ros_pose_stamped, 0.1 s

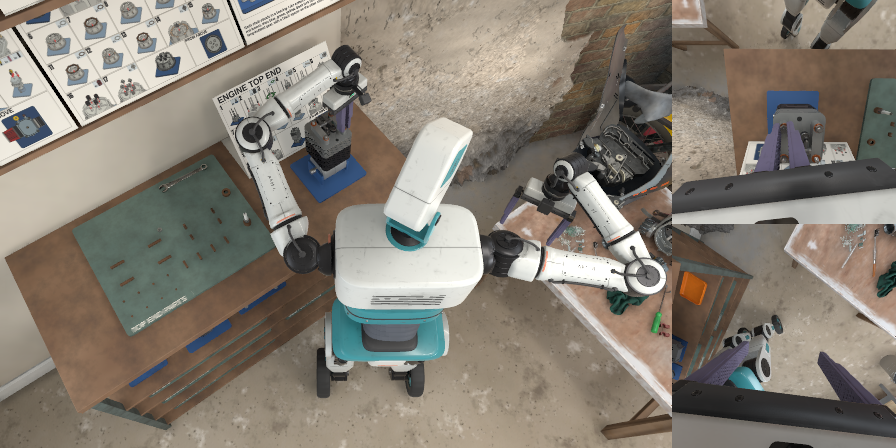R 196 -388 179, -18 10 -98, -50 -87 0, 128. L 502 132 261, 0 -1 -100, -69 72 -1, 12. Base. Camera -430 190 1465, 45 -2 -89, -1 -100 2
right_pose: {position: {x: 0.1958, y: -0.3882, z: 0.1788}, orientation: {x: -0.961, y: 0.257, z: 0.099, w: 0.026}}
right_gripper: {position: 0.1280}
left_pose: {position: {x: 0.5019, y: 0.1318, z: 0.2611}, orientation: {x: 0.374, y: -0.927, z: 0.003, w: 0.000}}
left_gripper: {position: 0.0122}
base: {forward: 0.0000, left: 0.0000, turn_left: 0.000}

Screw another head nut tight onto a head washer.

right_pose: {position: {x: 0.1958, y: -0.3879, z: 0.1791}, orientation: {x: -0.961, y: 0.257, z: 0.099, w: 0.026}}
left_pose: {position: {x: 0.5006, y: 0.1325, z: 0.2621}, orientation: {x: 0.145, y: -0.989, z: 0.001, w: 0.000}}
left_gripper: {position: 0.0002}
base: {forward: 0.0001, left: 0.0001, turn_left: 0.000}
